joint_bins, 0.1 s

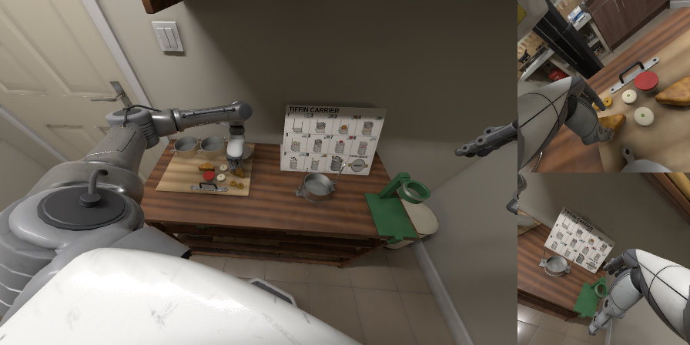R joints 58 82 -20 126 -93 89 -137, 463 -251 423, 0 0 -100, 97 25 0, 104, tips 9 -10 133, 25 112 135, 7 113 135, -11 113 131. L joints 50 59 -57 93 104 -99 -117, 544 350 74, 7 2 -100, 93 36 7, 25, tips 14 -22 134, 16 -79 135, 7 -47 80, -11 -44 71. Torso joints 728. Base. Head 25 51. Camera 124 33 661, 57 27 -78, 43 -90 0

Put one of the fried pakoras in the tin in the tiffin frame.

128 128 128 128 128 128 128 255 128 128 128 128 128 128 128 128 128 128 128 128 126 126 127 126 126 130 126 61 128 128 128 128 128 128 128 128 128 128 128 128 128 128 128 128 128 128
